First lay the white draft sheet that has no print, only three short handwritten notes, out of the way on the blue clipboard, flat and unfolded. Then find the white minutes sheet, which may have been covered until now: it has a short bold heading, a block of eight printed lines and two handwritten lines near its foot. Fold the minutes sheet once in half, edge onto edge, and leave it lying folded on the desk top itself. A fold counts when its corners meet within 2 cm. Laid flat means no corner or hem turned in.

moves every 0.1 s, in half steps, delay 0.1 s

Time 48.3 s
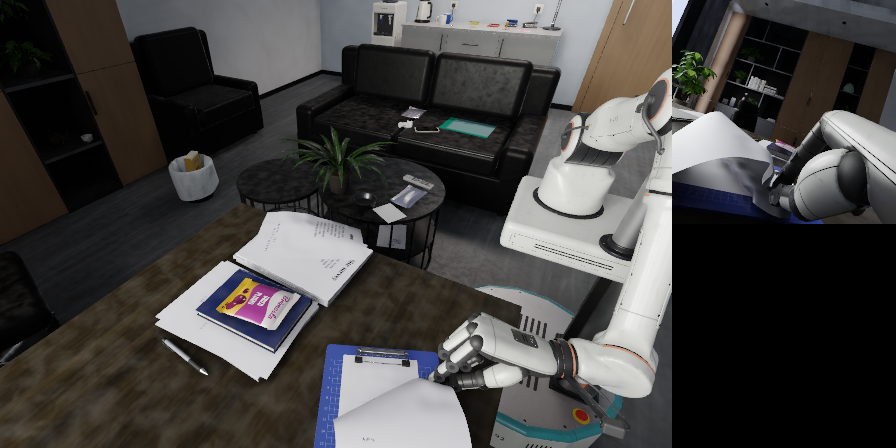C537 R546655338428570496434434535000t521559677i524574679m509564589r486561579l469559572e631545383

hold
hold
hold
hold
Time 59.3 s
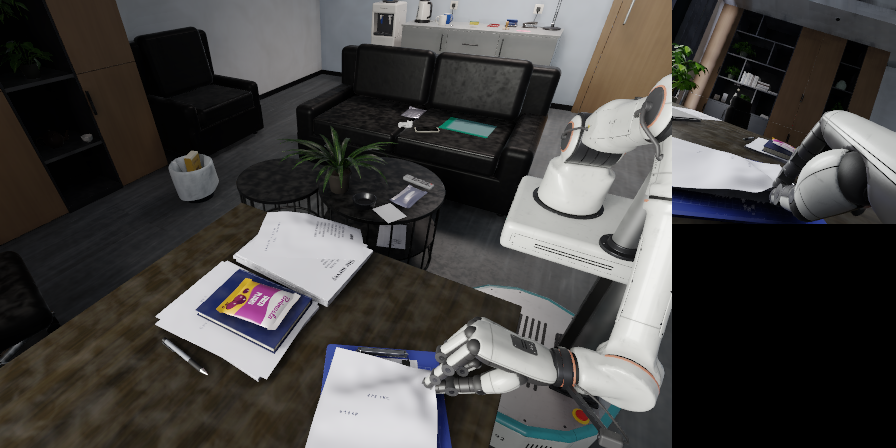C537 R544655336429570500435434539000t520559677i523575679m509563591r486560581l469559573e630547382

Rt502479501i498519500m500500505l500499505
Rt500485501m500500503
Rt499495500i499504500m500500503r500500502l500500502
Ri499499500m500500503l500500502
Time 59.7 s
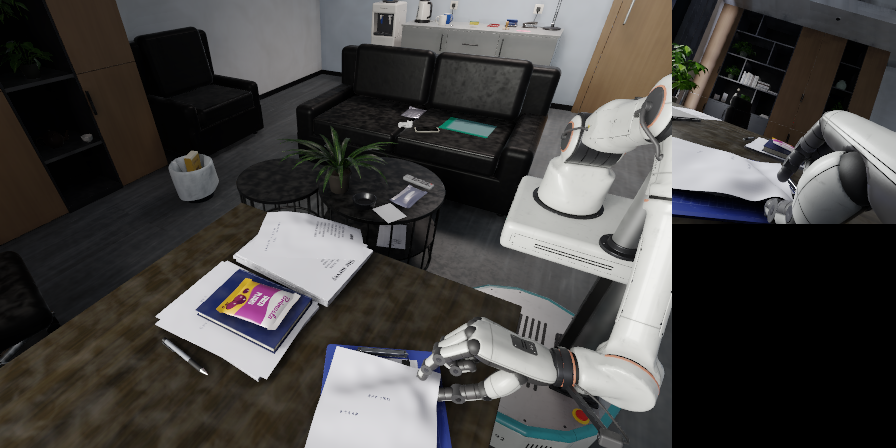C537 R544655336429570500435434539014t522542676i522593678m509562601r486557593l469557580e630547382

R509498502m500500503l500500502
R527494503i500498500m499500503l500500502
R542488504500498500500
R546486505l501499501
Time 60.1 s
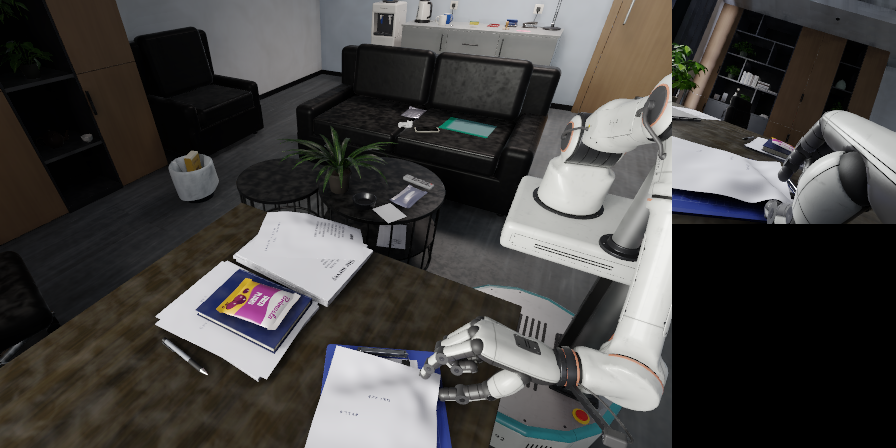C537 R547655336429570500435434539015t521541676i521593678m509561604r486557594l469556583e632546382

R533480512504498499500l501499501
R509470523510496500500l501499501
R481456537518490500500
R457444550524486499500
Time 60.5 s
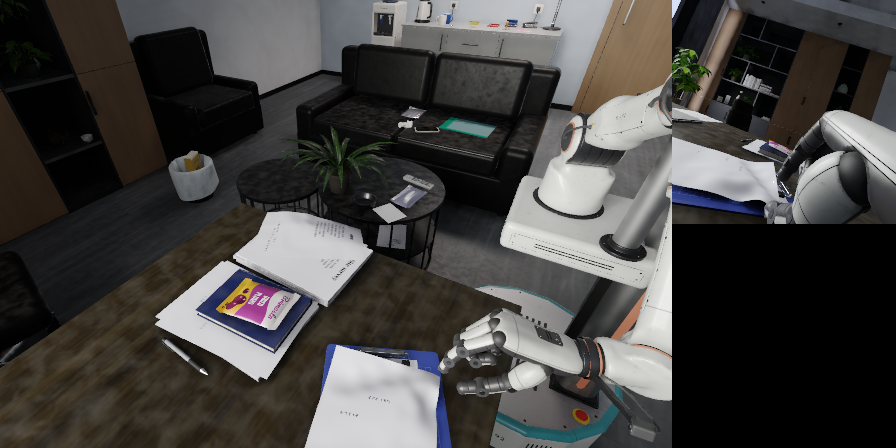C537 R553650338429570500434433535015t521541676i522592678m509562605r486557594l470555584e636541384

R445438560526484499500
R444440565529484500500i501500500
R446450573523486501500
R448462584511490502500m499500500
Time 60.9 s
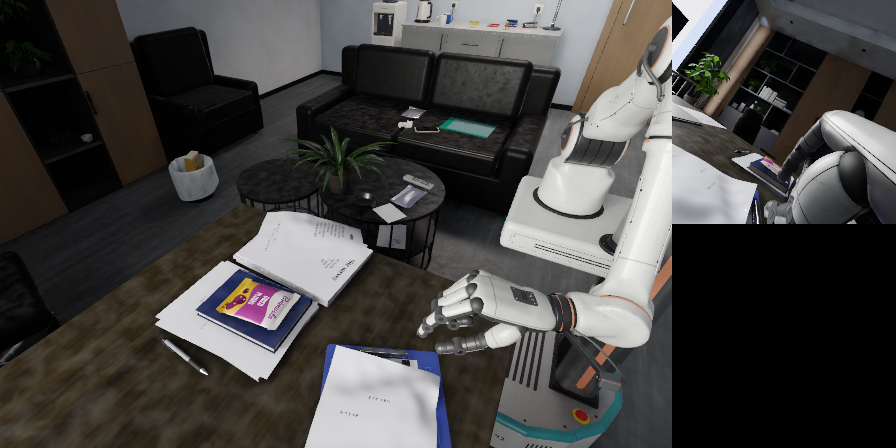C537 R543638351429570506431429513015t521541676i522592678m509562605r486557594l470555584e631528397

R450474594503492504500
R453482598499494504500
R454486602499496504500
R456486601499496504500
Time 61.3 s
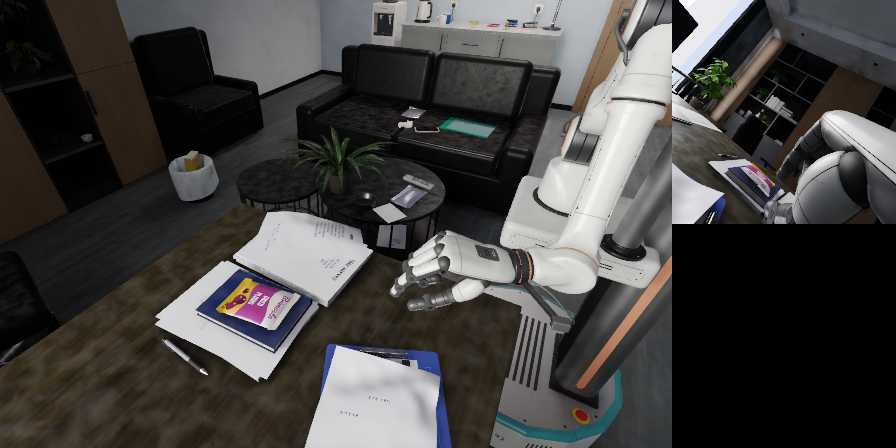C537 R532632370428569504431428504015t521541676i523592678m508562605r486557594l470555584e626519411

R456488603499496504500m499500500
R456488603499494504500
R456486601501494504500
R456486601500496502500i500500499
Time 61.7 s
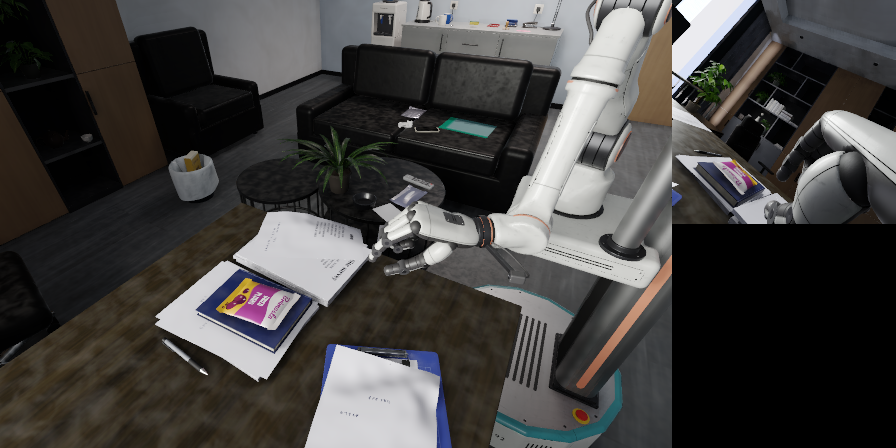C537 R523629391426568501432426501015t521541676i523592678m507562605r486557594l470555584e621515423

R456486601498496502500i501500499m499500500
R456486601499496504500i501500500
R456486603501496504500
R456488603501494504500i501501500m499500500
